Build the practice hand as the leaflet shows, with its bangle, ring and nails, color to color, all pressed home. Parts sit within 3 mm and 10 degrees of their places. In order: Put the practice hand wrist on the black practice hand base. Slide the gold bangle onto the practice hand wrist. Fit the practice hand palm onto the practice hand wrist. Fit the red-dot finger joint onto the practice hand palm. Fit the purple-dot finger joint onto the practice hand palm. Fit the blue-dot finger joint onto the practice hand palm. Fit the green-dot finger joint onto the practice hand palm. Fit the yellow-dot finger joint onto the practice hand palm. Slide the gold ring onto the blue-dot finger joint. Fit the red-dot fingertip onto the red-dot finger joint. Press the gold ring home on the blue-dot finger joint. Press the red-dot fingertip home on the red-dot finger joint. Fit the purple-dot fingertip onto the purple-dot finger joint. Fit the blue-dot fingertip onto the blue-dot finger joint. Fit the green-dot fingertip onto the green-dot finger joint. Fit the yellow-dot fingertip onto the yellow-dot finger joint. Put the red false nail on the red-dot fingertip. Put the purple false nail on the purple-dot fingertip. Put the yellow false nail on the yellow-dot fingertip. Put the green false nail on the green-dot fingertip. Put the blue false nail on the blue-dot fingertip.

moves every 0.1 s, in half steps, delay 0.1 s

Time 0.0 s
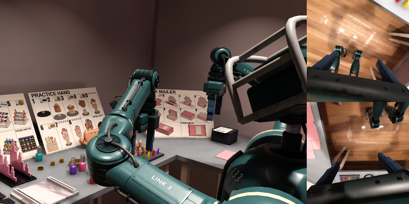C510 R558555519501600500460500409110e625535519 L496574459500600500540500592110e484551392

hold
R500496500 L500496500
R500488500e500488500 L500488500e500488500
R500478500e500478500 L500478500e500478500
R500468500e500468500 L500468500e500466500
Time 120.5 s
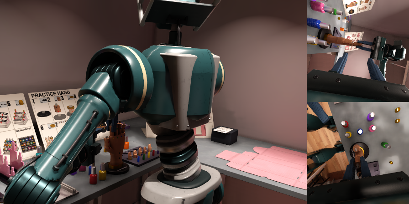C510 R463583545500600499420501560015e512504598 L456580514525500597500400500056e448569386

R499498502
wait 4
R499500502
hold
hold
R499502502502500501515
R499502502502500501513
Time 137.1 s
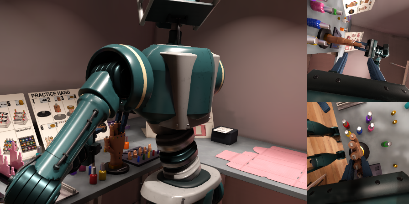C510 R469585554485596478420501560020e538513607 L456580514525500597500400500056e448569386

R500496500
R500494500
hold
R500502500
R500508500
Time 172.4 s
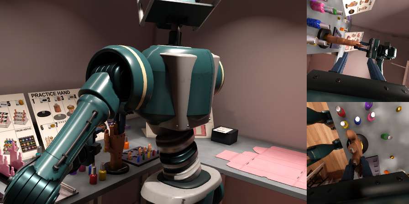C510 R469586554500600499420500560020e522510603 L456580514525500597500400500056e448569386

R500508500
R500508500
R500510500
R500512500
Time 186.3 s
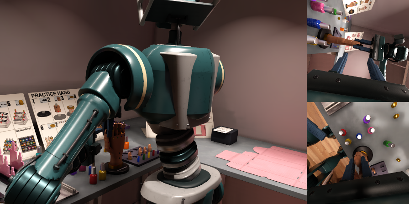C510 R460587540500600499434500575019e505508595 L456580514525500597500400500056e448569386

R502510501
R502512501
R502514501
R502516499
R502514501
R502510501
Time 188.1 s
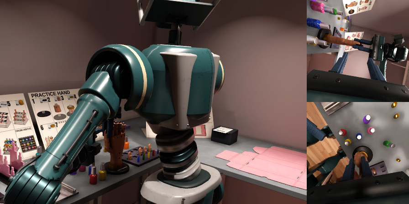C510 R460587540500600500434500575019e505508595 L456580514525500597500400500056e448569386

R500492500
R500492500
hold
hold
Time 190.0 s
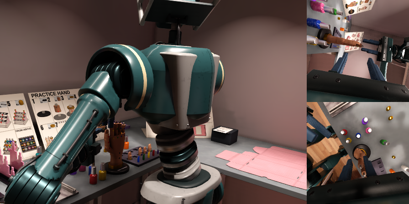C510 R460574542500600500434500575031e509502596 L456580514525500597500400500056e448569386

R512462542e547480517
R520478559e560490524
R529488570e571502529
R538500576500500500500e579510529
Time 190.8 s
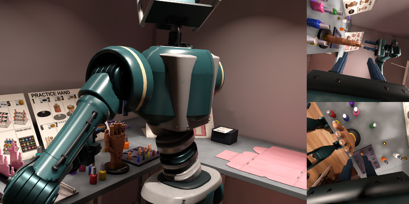C510 R474572570499600499433500574031e539504606 L456580514525500597500400500056e448569386

R555526572e585526506
R552534571500498500500e579528500
R546546568e567528497
R541556563
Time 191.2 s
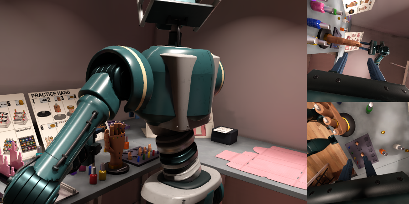C510 R485579585499600499432500574031e557510606 L456580514525500597500400500056e447570386

R537562555
R535568548
R532568544
R529568539
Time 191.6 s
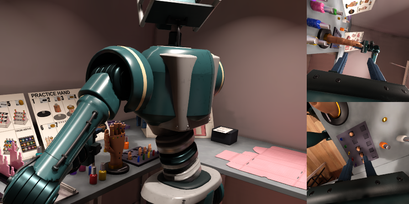C510 R493593596499600499432501574031e565516605 L456580514525500597500400500056e448569386

R524564533
R518560525
R512556516
R506546508
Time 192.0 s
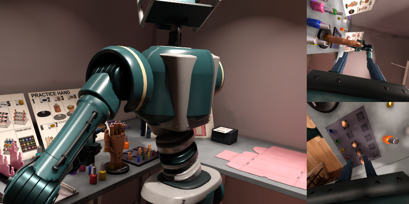C510 R497605601500600499433500574031e566519605 L456580514525500597500400500056e448569386

R503536505e484502504
R501524502
R499512502
R500506500
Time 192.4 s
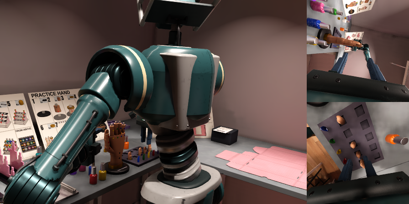C510 R497612602499600499432500574031e564520605 L456580514525500597500400500056e448569386

hold
hold
R500502500500500500497
R500508500500500500507
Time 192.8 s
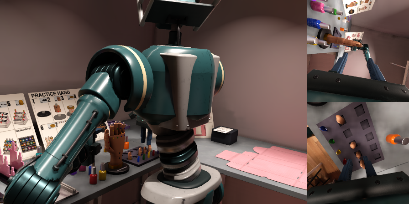C510 R497613602499600499433500574028e563520605 L456580514525500597500400500056e448569386

R498516501
R496520501
R496524501
R498526499
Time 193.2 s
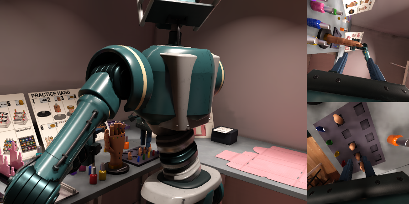C510 R497617602499600499432500574028e561522606 L456580514525500597500400500056e448569386

R500526500
R501524498
R499518498
R498512499
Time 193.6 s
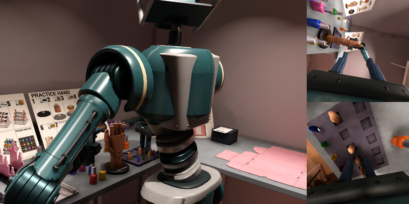C510 R497622602499600499433500574028e559523606 L456580514525500597500400500056e448569386

R499506502
hold
hold
R500500500500500500479
hold
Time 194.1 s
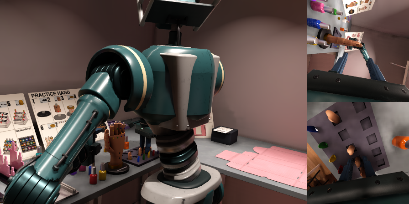C510 R497623602499600499433500574028e558524606 L456580514525500597500400500056e448569386

hold
hold
hold
hold
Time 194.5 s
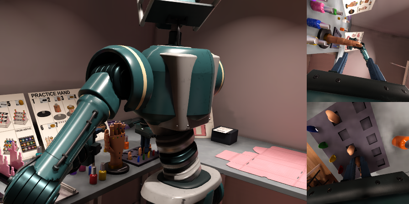C510 R496623602499600499433500574014e558524606 L456580514525500597500400500056e448569386

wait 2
R500494500
R500486500
R502472501
R502460501
R497448495
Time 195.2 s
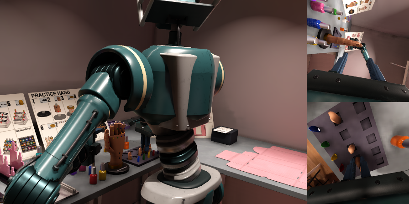C510 R497620602499600499432500574014e560523606 L456580514525500597500400500056e448569386

R492442490
R490432483
R486426476
R480422466e496476499
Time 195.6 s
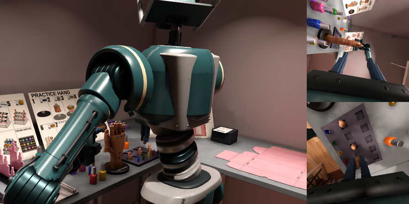C510 R495605599499600499433500574014e564519605 L456580514525500597500400500056e448569386

R476420458e485472502
R471420453
R468422448
R467432444
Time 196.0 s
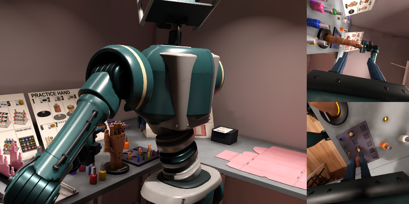C510 R490588590499600499433500574014e560513606 L456580514525500597500400500056e448569386

R468440440
R471448439500502500500
R471452437e447466498
R469458436500502500500
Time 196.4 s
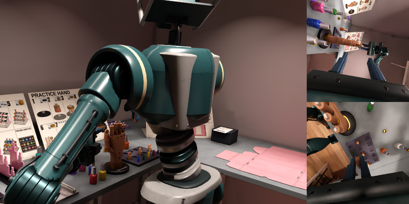C510 R483575577499600500433500574014e550507606 L456580514525500597500400500056e448569386

R471466439
R472480443
R474494448
R481506462498502499500
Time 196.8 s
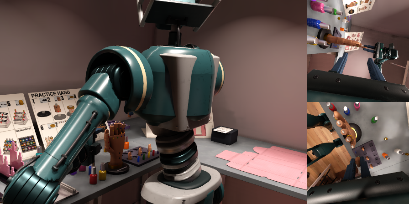C510 R477569566499600500434500575014e540503605 L456580514525500597500400500056e448569386

R486510474
R491512485
R494512492
R497510497
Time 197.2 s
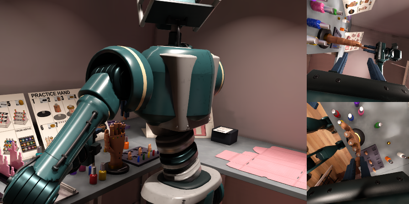C510 R474571560500600499434500575014e533503605 L456580514525500597500400500056e448569386

R500508500
hold
hold
hold
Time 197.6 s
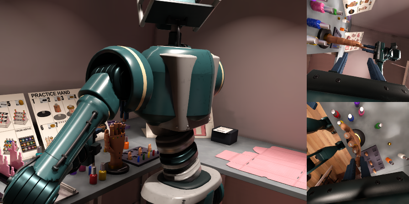C510 R474573559500600499434500575014e532503605 L456580514525500597500400500056e448569386

R498500501
R495502503
R495504503
R497504503
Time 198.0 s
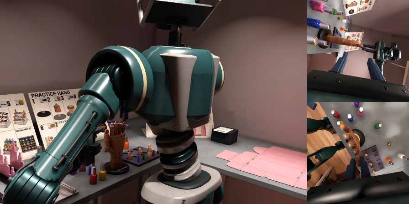C510 R473573560500600499434500575014e532503605 L456580514525500597500400500056e448569386

hold
R499502502
hold
hold
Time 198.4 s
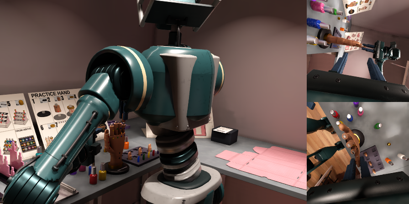C510 R473573560500600499434500575014e532504605 L456580514525500597500400500056e448569386

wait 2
R500502500
R502504501
R502506499
R500508500
R500510500
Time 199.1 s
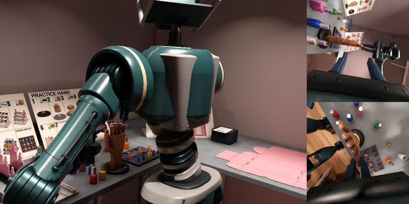C510 R473574560500600499434500575014e532504605 L456580514525500597500400500056e448569386

R500508500
R499508502
hold
hold
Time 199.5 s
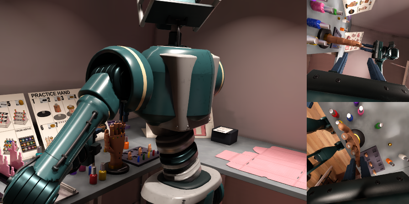C510 R473576560500600499434501575014e532505605 L456580514525500597500400500056e448569386

hold
R499502502
R499504502
R499506504
R499508504
R501510502
